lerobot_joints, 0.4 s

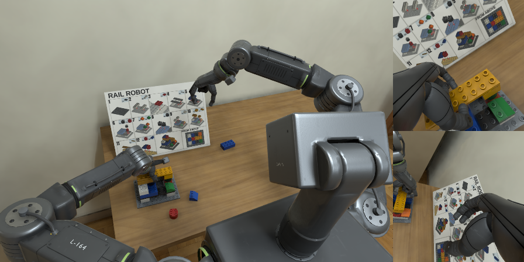R joints 118 31 -98 82 113 -64 1, 571 -59 335, 0 0 -100, 64 77 0, 41, tips 13 13 105, 20 66 105, 5 67 105, -8 34 55, -18 33 50. L joints 93 53 -103 114 62 -53 71, 522 139 90, -11 -23 -97, -99 10 8, 17, tips 15 -19 90, 14 -60 91, 5 -38 53, -8 -36 47, -18 -35 43. Torso joints 640. Base. Camera -57 245 789, 70 -32 -64, -38 -92 4
{"right_j1.pos": 118.5, "right_j2.pos": 31.3, "right_j3.pos": -97.8, "right_j4.pos": 81.7, "right_j5.pos": 112.7, "right_j6.pos": -63.6, "right_j7.pos": 0.8, "right_grip.pos": 51, "right_thumb_x.pos": 12.8, "right_thumb_y.pos": 12.6, "right_thumb_z.pos": 104.7, "right_index_x.pos": 20.1, "right_index_y.pos": 66.3, "right_index_z.pos": 105.5, "right_middle_x.pos": 5.1, "right_middle_y.pos": 66.7, "right_middle_z.pos": 104.8, "right_ring_x.pos": -8.0, "right_ring_y.pos": 33.7, "right_ring_z.pos": 55.3, "right_little_x.pos": -17.9, "right_little_y.pos": 33.0, "right_little_z.pos": 49.8, "left_j1.pos": 92.7, "left_j2.pos": 52.8, "left_j3.pos": -103.1, "left_j4.pos": 113.7, "left_j5.pos": 62.5, "left_j6.pos": -52.5, "left_j7.pos": 70.8, "left_grip.pos": 21, "left_thumb_x.pos": 14.5, "left_thumb_y.pos": -18.9, "left_thumb_z.pos": 90.1, "left_index_x.pos": 14.1, "left_index_y.pos": -59.7, "left_index_z.pos": 90.5, "left_middle_x.pos": 5.0, "left_middle_y.pos": -37.5, "left_middle_z.pos": 52.8, "left_ring_x.pos": -8.3, "left_ring_y.pos": -35.6, "left_ring_z.pos": 47.3, "left_little_x.pos": -18.1, "left_little_y.pos": -34.8, "left_little_z.pos": 43.1, "t1.pos": 639.8, "forward.pos": 0.0, "left.pos": 0.0, "turn_left.pos": 0.0}

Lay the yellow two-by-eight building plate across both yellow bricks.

{"right_j1.pos": 118.6, "right_j2.pos": 31.4, "right_j3.pos": -97.8, "right_j4.pos": 81.8, "right_j5.pos": 112.7, "right_j6.pos": -63.6, "right_j7.pos": 0.9, "right_grip.pos": 51, "right_thumb_x.pos": 12.6, "right_thumb_y.pos": 12.7, "right_thumb_z.pos": 104.7, "right_index_x.pos": 19.3, "right_index_y.pos": 66.1, "right_index_z.pos": 105.4, "right_middle_x.pos": 5.1, "right_middle_y.pos": 66.5, "right_middle_z.pos": 104.7, "right_ring_x.pos": -8.1, "right_ring_y.pos": 33.8, "right_ring_z.pos": 54.8, "right_little_x.pos": -17.7, "right_little_y.pos": 32.6, "right_little_z.pos": 49.4, "left_j1.pos": 93.9, "left_j2.pos": 52.9, "left_j3.pos": -102.4, "left_j4.pos": 113.8, "left_j5.pos": 64.2, "left_j6.pos": -53.5, "left_j7.pos": 69.9, "left_grip.pos": 32, "left_thumb_x.pos": 13.5, "left_thumb_y.pos": -12.6, "left_thumb_z.pos": 90.1, "left_index_x.pos": 13.2, "left_index_y.pos": -65.2, "left_index_z.pos": 90.4, "left_middle_x.pos": 5.0, "left_middle_y.pos": -37.0, "left_middle_z.pos": 55.8, "left_ring_x.pos": -8.3, "left_ring_y.pos": -35.1, "left_ring_z.pos": 49.8, "left_little_x.pos": -18.1, "left_little_y.pos": -34.3, "left_little_z.pos": 45.1, "t1.pos": 639.9, "forward.pos": 0.0, "left.pos": 0.0, "turn_left.pos": 0.0}
